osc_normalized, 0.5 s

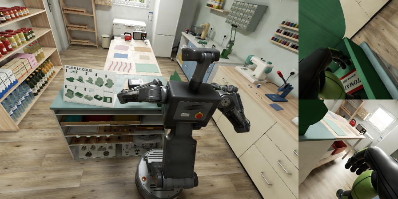R 391 -343 1013, 36 21 -91, 78 45 42, 47, tips 15 16 125, 21 77 125, 4 78 125, -12 78 121, -28 80 109. L 356 40 901, 14 -2 -99, -7 100 -2, 65, tips 15 -7 124, 24 -87 125, 7 -87 126, -10 -41 66, -22 -39 59. Base. Camera -618 347 1701, 77 -12 -63, -6 -99 12

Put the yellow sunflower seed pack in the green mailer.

[0.000, 0.000, 0.000, 0.000, 0.000, 0.000, 0.02, 0.000, 0.000, 0.000, 0.000, 0.000, 0.000, 0.000, 0.000, 0.000, 0.000, 0.000, 0.000, 0.000, 0.000, 0.000, 0.002, 0.055, 0.303, -0.005, 0.004, 0.039, -0.36, 0.000, 0.000, 0.000, 0.000, 0.000, 0.000, 0.000, 0.000, 0.000, 0.000, 0.000, 0.000, 0.000, 0.000, 0.000, 0.000, 0.000, 0.000]
